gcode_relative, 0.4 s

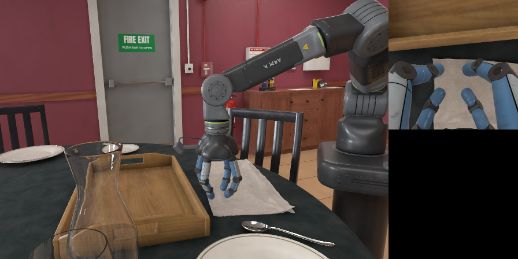R 380 410 55, 0 0 -100, -23 -97 0, 41, tips 0 -28 147, 28 0 147, 0 28 146, -28 0 146. Camera 172 1019 347, 39 -90 -21, -92 -40 -2

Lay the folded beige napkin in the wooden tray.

G91 G1 X-4.6 Y-4.1 Z-16.0 A0.0 B0.0 C-1.5 S50.4
M100 (thumb) 0.0 -4.9 0.5
M100 (index) 4.9 -0.1 0.1
M100 (middle) -0.3 4.8 0.2
M100 (ring) -4.6 -0.1 0.2
